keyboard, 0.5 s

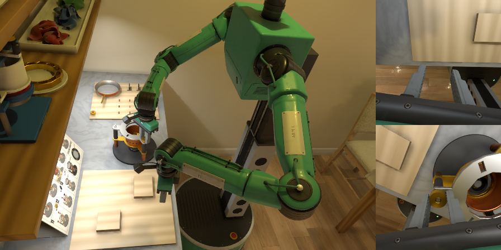R -69 860 880, 0 100 0, -73 0 69, 27. L 31 814 568, 0 100 0, 2 0 100, 42. Base. Camera 1015, 9 65 76, 99 -14 0

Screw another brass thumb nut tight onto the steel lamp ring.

R> a1 w1 e56 x2
